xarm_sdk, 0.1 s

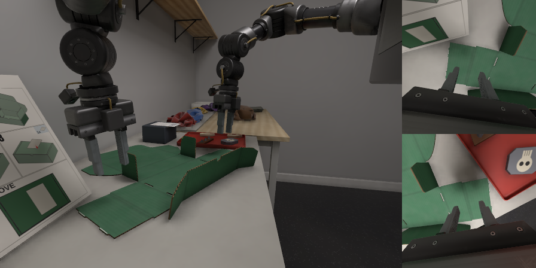R 523 -173 893, 1 10 -99, -16 -98 -10, 45. L 585 259 894, -1 -11 -99, -15 -98 11, 45. Base. Camera 226 538 1052, 47 -85 -22, -87 -49 1
right.set_servo_cartesian([523.3, -173.5, 893.2, -174.1, 0.1, -9.2])
right.set_gripper_position(351)
left.set_servo_cartesian([585.3, 259.0, 894.1, 173.9, -0.6, -8.9])
left.set_gripper_position(347)
base.move(0.0, 0.0, 0.0)

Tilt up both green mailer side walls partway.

right.set_servo_cartesian([498.8, -202.2, 872.0, -175.7, 0.2, -9.2])
left.set_servo_cartesian([574.7, 294.9, 874.1, 175.7, -0.2, -8.9])
